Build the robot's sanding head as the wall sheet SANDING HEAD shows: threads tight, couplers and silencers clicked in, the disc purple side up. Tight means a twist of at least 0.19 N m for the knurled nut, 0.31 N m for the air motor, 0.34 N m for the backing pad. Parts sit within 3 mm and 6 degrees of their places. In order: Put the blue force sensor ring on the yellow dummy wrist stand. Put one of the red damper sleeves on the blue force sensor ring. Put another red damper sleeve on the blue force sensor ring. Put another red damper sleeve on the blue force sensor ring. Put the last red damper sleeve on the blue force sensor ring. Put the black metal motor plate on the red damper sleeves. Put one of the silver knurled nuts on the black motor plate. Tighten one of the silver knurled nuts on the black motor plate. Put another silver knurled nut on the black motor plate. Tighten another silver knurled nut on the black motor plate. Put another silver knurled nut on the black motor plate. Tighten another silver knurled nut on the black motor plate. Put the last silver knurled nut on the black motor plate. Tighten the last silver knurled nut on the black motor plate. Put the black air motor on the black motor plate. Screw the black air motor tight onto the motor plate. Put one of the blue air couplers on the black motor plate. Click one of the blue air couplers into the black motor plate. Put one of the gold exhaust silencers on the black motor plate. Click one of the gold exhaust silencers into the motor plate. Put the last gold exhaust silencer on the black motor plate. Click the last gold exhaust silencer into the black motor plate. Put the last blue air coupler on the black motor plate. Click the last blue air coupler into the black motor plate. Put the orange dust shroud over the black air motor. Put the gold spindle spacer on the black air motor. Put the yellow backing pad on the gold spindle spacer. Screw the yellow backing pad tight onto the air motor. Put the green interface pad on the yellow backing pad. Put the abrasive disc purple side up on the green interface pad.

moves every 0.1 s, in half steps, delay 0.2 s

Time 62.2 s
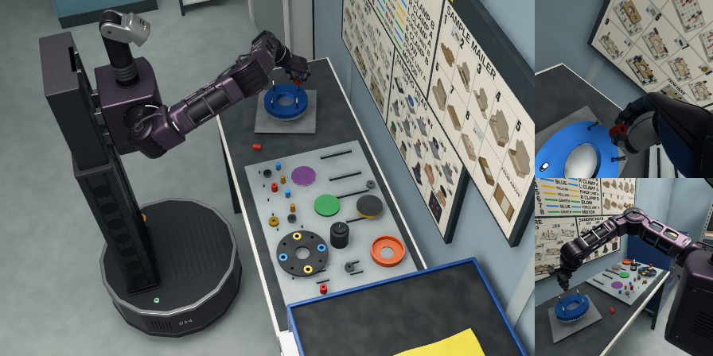C552 R503859633498600502598501518012t513526604i521551605m505549605r491536548l481535544e469793565

R500504520500500498500
R499500514
Re502510502
hold
hold
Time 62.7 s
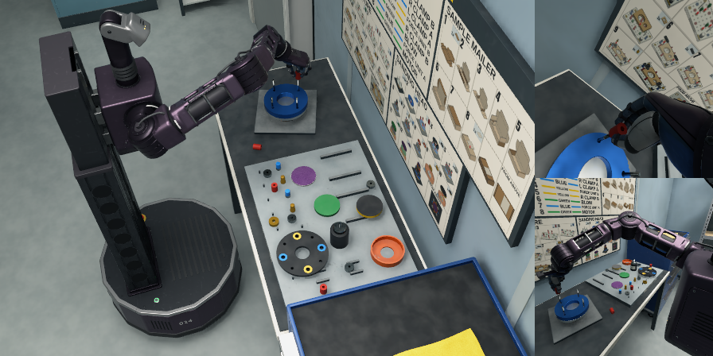C552 R503860639499600502598501519012t513526604i521551605m505549605r491536548l481535544e469795569

R498500500
hold
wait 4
R496500498
hold
R496504500500500498500
